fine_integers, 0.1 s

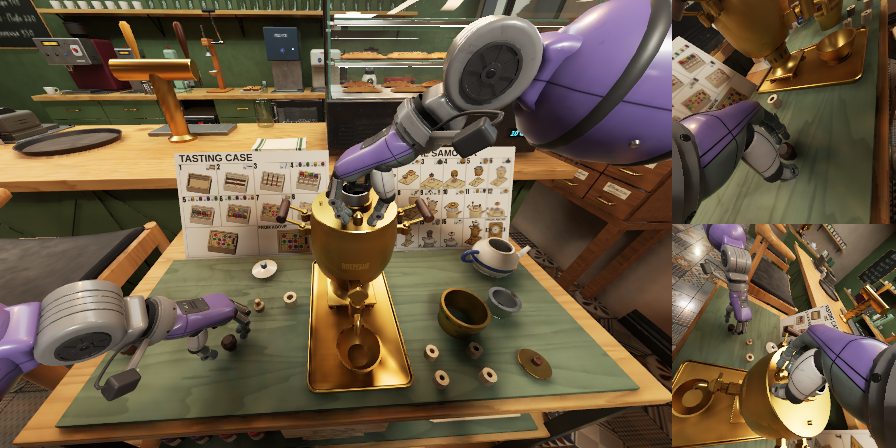R 476 -88 276, 9 -4 -100, 46 89 1, 25, tips 16 27 124, 24 66 125, 6 67 125, -10 41 60. L 430 166 38, 0 0 -100, -64 77 0, 42, tips 15 -19 124, 23 -75 126, 7 -76 125, -10 -40 66. Base. Head -8 37. Camera 196 -12 478, 79 -11 -60, -14 -99 0
47570,-8784,27563,7184,29606,-238,2527,1553,2651,12381,2388,6613,12461,633,6742,12479,-981,4105,6046,42983,16633,3847,10714,-29526,-11,4157,1533,-1893,12446,2346,-7538,12565,660,-7562,12516,-995,-4037,6596,0,0,0,-1393,6470

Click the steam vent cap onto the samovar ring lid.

47607,-8772,27596,7218,29734,-194,2711,1514,2766,12438,2293,7109,12562,630,6719,12548,-984,4043,6457,42990,16638,3843,10714,-29526,-11,4171,1546,-1872,12447,2343,-7558,12579,656,-7586,12528,-993,-4038,6606,3,1,0,-1393,6470
